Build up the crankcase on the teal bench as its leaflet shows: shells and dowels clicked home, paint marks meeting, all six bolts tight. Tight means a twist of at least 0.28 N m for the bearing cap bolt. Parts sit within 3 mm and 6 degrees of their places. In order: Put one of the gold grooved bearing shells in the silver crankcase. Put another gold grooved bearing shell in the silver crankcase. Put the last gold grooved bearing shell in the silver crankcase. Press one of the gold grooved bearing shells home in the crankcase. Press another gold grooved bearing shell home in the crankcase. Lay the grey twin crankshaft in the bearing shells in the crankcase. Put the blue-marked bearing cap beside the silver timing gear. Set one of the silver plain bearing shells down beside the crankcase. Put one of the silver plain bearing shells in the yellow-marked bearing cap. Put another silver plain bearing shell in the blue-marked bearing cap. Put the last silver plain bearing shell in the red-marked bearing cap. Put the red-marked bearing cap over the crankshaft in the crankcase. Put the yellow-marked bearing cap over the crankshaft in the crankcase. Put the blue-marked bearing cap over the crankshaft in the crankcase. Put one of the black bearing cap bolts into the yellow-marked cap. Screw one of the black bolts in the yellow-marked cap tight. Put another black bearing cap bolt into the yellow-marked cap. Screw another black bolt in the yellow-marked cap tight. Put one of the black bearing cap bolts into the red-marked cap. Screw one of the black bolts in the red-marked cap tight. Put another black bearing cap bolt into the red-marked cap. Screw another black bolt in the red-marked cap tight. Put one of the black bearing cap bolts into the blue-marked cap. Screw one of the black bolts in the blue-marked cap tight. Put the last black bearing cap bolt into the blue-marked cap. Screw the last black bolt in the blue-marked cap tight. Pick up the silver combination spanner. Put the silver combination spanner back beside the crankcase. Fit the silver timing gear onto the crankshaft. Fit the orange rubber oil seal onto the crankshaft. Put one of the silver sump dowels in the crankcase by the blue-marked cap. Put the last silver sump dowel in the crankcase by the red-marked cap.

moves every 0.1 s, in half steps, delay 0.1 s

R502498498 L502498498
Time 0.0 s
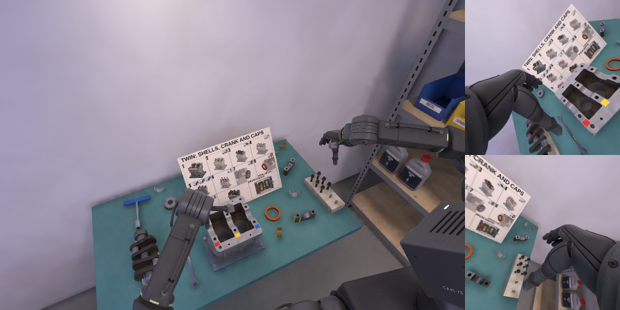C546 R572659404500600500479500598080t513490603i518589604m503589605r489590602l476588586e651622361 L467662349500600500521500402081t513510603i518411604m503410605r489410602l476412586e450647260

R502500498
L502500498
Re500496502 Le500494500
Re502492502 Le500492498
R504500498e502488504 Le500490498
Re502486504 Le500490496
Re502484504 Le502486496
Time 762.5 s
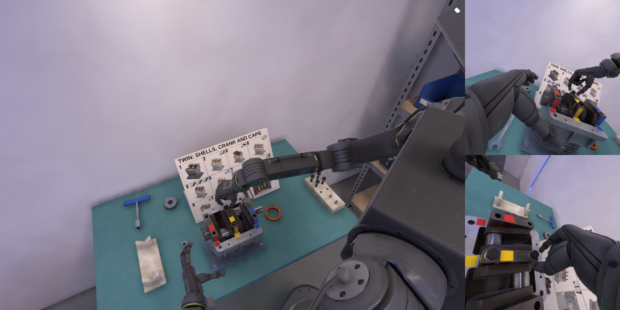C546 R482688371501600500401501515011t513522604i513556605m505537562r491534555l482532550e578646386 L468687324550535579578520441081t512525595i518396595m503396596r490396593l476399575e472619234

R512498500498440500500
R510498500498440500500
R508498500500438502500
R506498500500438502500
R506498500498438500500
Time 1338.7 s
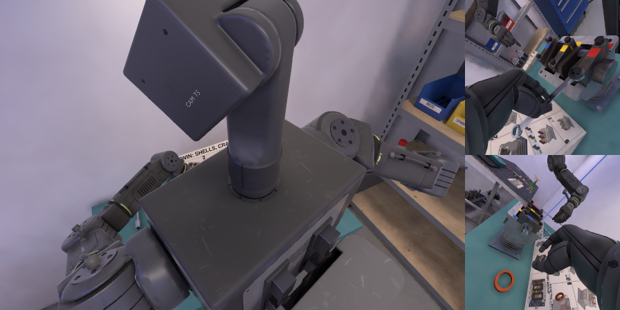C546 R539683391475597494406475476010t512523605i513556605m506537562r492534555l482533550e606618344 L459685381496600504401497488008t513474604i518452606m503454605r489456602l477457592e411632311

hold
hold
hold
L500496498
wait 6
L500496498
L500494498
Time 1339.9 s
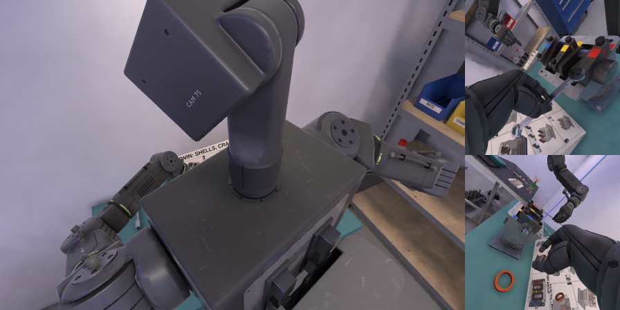C546 R539683391475597494406475476010t512523605i513556605m506537562r492534555l482533550e606618344 L459685381496600504401497487008t512473604i518452606m503453605r489456602l477457592e411632311

Li499508497r501504499
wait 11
L500496498
L502494498t500484494m500501500r501505498
hold
hold
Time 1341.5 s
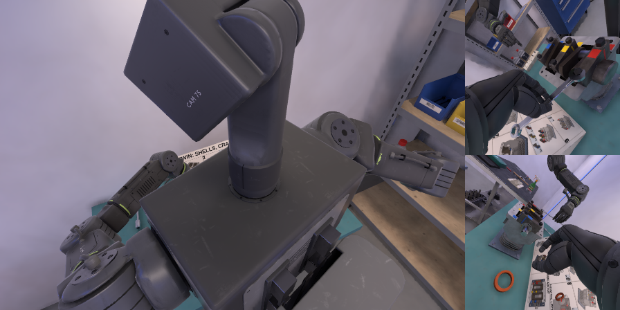C546 R539683391475597494406475476010t512523605i513556605m506537562r492534555l482533550e606618344 L459685381496600504401497487008t512473604i518452606m503453605r489456603l477457592e410632311

hold
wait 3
L500496498
hold
hold
L500496498
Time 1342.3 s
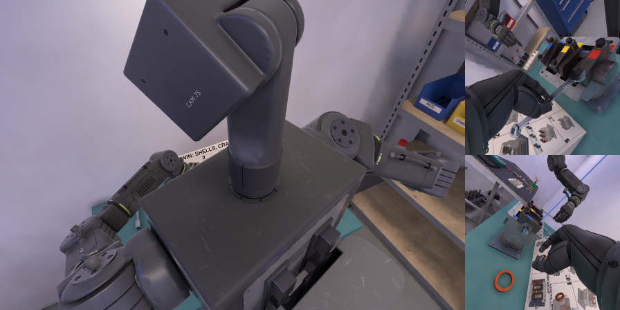C546 R539683391475597494406475476010t512523605i513556605m506537562r492534555l482533550e606618344 L459684381496600504401497487008t513473604i518452606m503453606r490457603l477457592e410632311

hold
hold
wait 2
L500496498
L500494498
hold
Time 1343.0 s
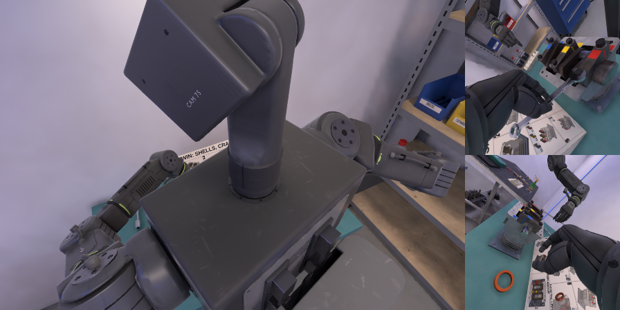C546 R539683391475597494406475476010t512523605i513556605m506537562r492534555l482533550e606618344 L459684381496600504401497487008t513473604i518452606m503453606r490457603l477457592e410632311

hold
Lt498484494r501505497
hold
hold
Lt498484495r500504498
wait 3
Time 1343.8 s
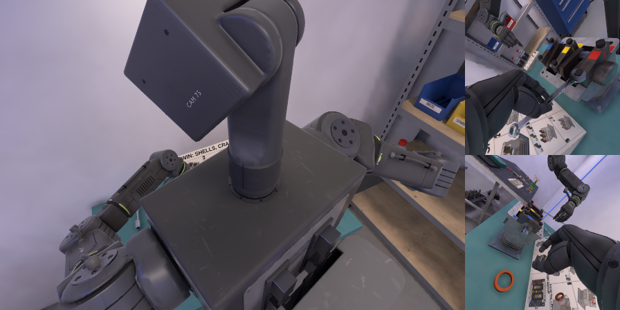C546 R539683391475597494406475476010t512523605i513556605m506537562r492534555l482533550e606618344 L459683381496600504401497487008t513473605i518452606m503453606r489456602l477457592e410632311

hold
L502496498502500500500
L502494496508500504500
L502492496510500506500
L502492496
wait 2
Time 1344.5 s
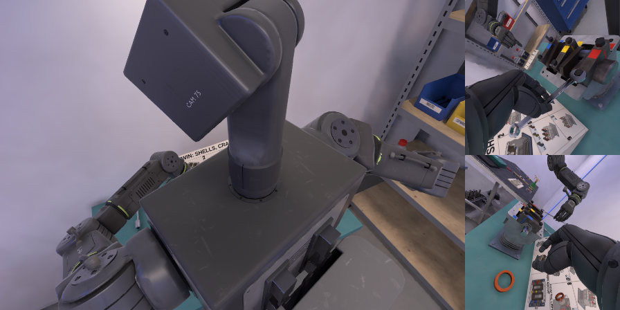C546 R539683391475597494406475476010t512523605i513556605m506537562r492534555l482533550e606618344 L459683381494599508401495487008t513473605i518452606m503453606r489456602l477457592e409632310

L500498498
hold
hold
L500496498502500500500
L502492496508500504500
L502490496510500506500
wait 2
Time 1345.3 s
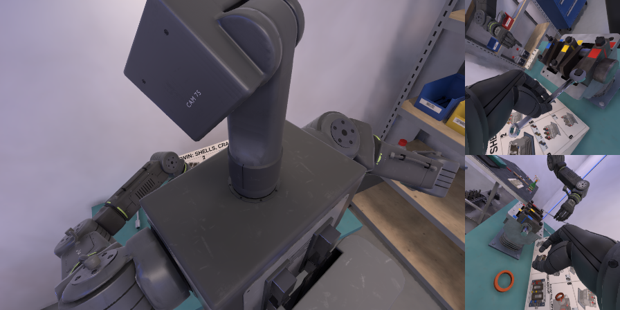C546 R539683391475597494406475476010t512523605i513556605m506537562r492534555l482533550e606618344 L459682381492599511401494487008t513473605i518452606m503453606r489456602l477457592e408632309

L500496498
hold
hold
Lt497484494m501502499
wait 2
L500496498502498500500
L502494496508498504500
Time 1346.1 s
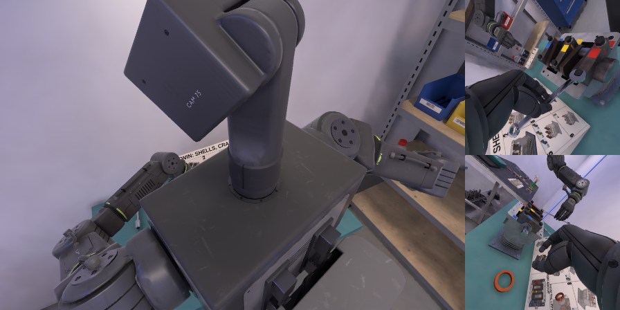C546 R539683391475597494406475476010t512523605i513556605m506537562r492534555l482533550e606618344 L459681381491599513401493487008t513473604i518452606m504453606r489456602l477457592e408631308

L502490494510500506500
L502492496
L502494496504500502500
hold
L500498498
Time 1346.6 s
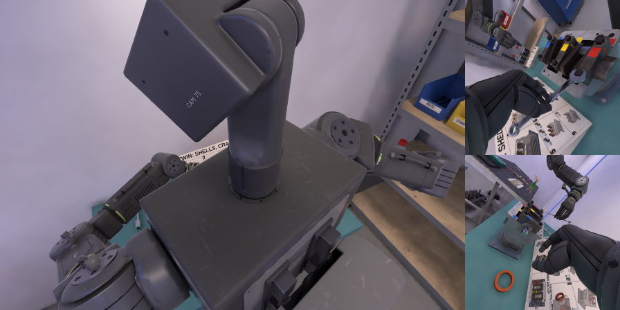C546 R539683391475597494406475476010t512523605i513556605m506537562r492534555l482533550e606618344 L459680381489598517401491486008t513473604i518452606m504453606r489456602l477457592e407632307

hold
hold
L500496498502500502500
L502492496506500504500
L502490494510500506500
hold
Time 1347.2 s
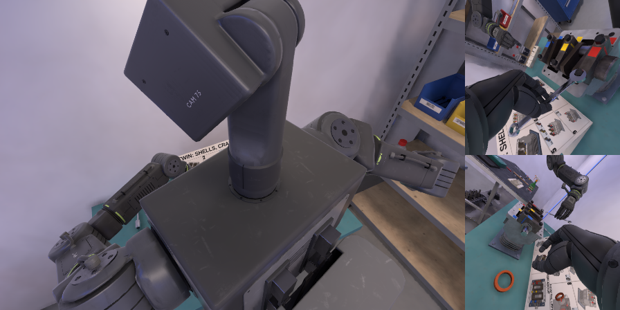C546 R539683391475597494406475476010t512523605i513556605m506537562r492534555l482533550e606618344 L459680380488597519402490486008t513473604i518452606m504453606r489456602l477457592e407632307

hold
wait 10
L498496498500498500500
hold
hold
hold
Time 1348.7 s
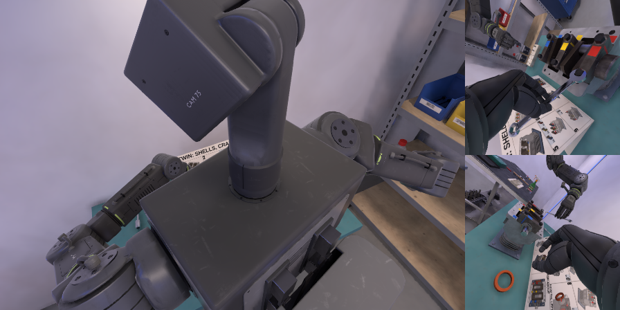C546 R539683391475597494406475476010t512523605i513556605m506537562r492534555l482533550e606618344 L459679380486597522402489485008t512473604i518452606m504453606r489456602l477457592e406632305

hold
hold
hold
hold
L498498500500498500500
hold
Lt499484495r501505497
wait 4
L498496498502498500500
hold
hold
L498496500500498500500
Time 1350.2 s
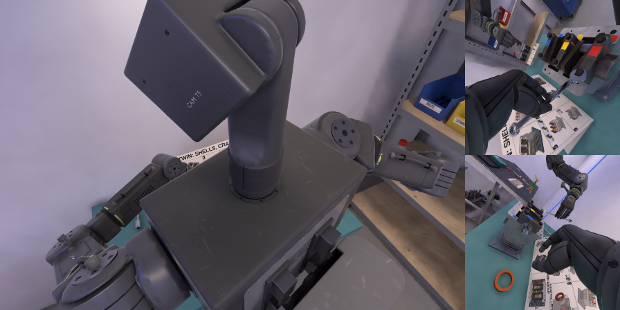C546 R539683391475597494406475476010t512523605i513556605m506537562r492534555l482533550e606618344 L459679380486597522402489483008t513473605i518452606m504453606r489456602l477457592e406632305

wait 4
Lt498484494r501504498
L496496500500498500500
hold
hold
hold
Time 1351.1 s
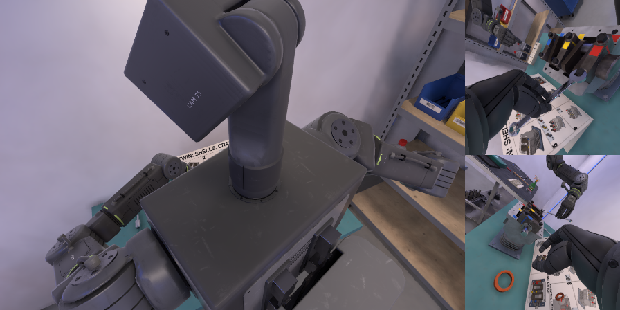C546 R539683391475597494406475476010t512523605i513556605m506537562r492534555l482533550e606618344 L459679381485597521402489482008t512473604i518452606m504453606r489456602l477457592e406632305

hold
hold
hold
hold
hold
hold
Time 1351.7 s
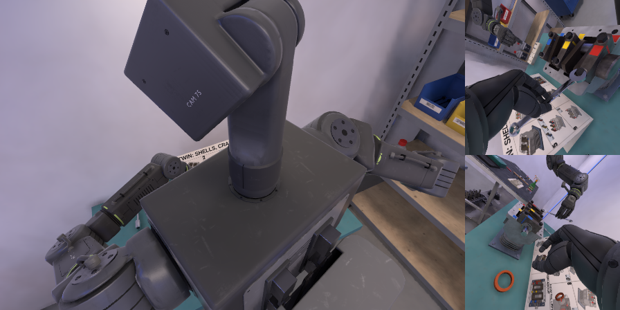C546 R539683391475597494406475476010t512523605i513556605m506537562r492534555l482533550e606618344 L459679381485597521402489482008t512473604i518452606m504453606r489456602l477457592e406631305

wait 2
L498496500
L496494504
L494492508
L492492508
L492494508
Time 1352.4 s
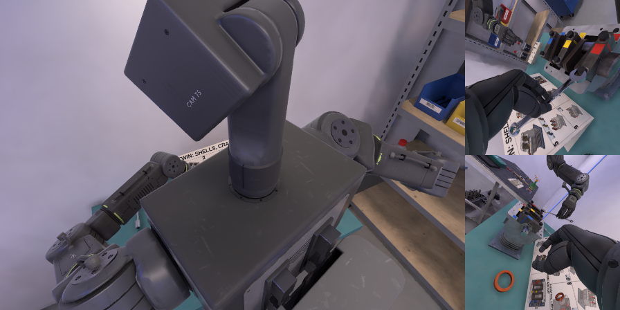C546 R539683391475597494406475476010t512523605i513556605m506537562r492534555l482533550e606618344 L458678382485597521402489482008t512473604i518452606m504453606r489456602l477457592e406631306

hold
L498496502502500500500t500484494m500503498r501504498
hold
hold
hold
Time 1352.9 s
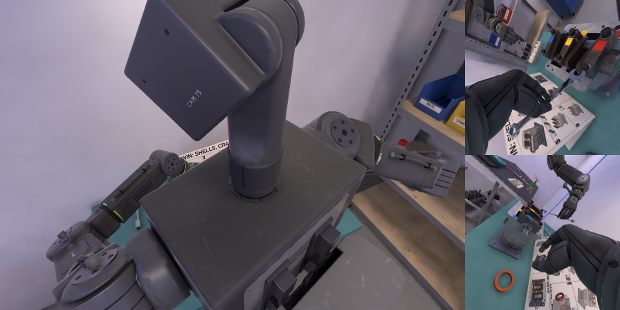C546 R539683391475597494406475476010t512523605i513556605m506537562r492534555l482533550e606618344 L457678383485597522402489482008t513472604i518451606m504453605r490456601l477457592e406631307

L494492488498492498500i499510496r501503499
L489486478494482496500
L487490464492472492500
L487498452490466490500
L486506444490464490500
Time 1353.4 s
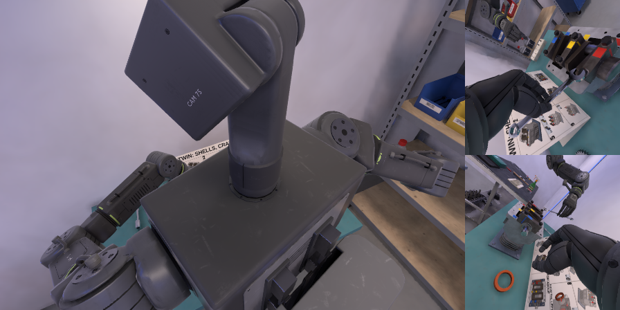C546 R539683391475597494406475476010t512523605i513556605m506537562r492534555l482533550e606618344 L456676381486597518404490474007t513472604i517451606m504453605r490455602l477457592e404631304

L488508442488462490500
L488510442488462490500
L488512444488462490500
L492522448490466490500
L497528454492472492500
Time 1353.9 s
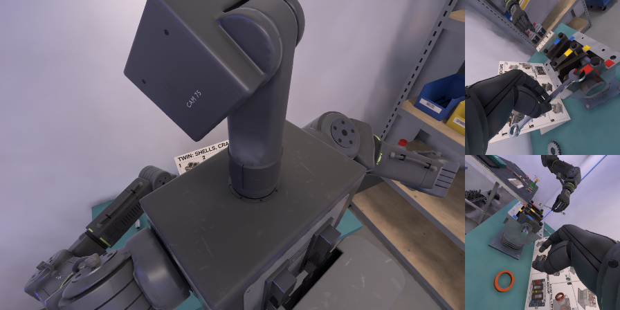C546 R539683391475597494406475476010t512523605i513556605m506537562r492534555l482533550e606618344 L453679368490599506415494448007t513472604i517451606m504453605r490455602l477457592e401634292

L499524466494482494500
hold
L500504492
hold
hold
hold
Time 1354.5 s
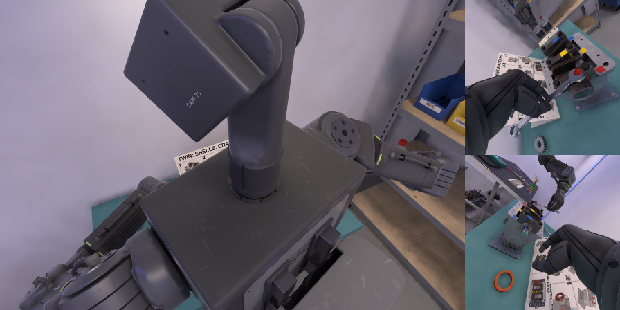C546 R539683391475597494406475476010t512523605i513556605m506537562r492534555l482533550e606618344 L453683363493600501421495439007t513472604i517451606m504453605r490455602l477457592e401636285

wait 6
L500498494500502500500
L500496492500506500500
L502498492
L504498494
L506500494
L508500492
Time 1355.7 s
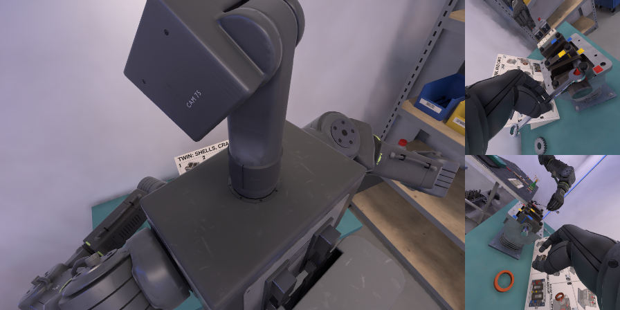C546 R539683391475597494406475476010t512523605i513556605m506537562r492534555l482533550e606618344 L453682363492600501419495442007t513472604i517451606m504453605r490455602l477457592e401636286

L510502492
L510502492
L510502492
L508500492
L508500492
